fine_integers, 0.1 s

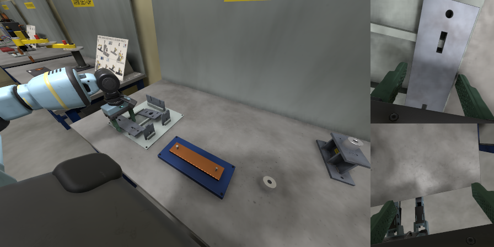R 383 -295 285, 0 0 -100, 0 -100 0, 110. L 399 514 28, 0 0 -100, -100 0 0, 71. Base. Head 34 42. Camera 200 47 417, 61 42 -67, 56 -83 0
38284,-29534,28492,31413,1,17,11000,39915,51422,2780,22240,-22181,84,7120,0,0,0,5943,7347

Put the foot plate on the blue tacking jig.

38286,-29542,28490,31411,-4,18,11000,39906,51429,2803,22238,-22178,83,3813,-5,18,1,5936,7348
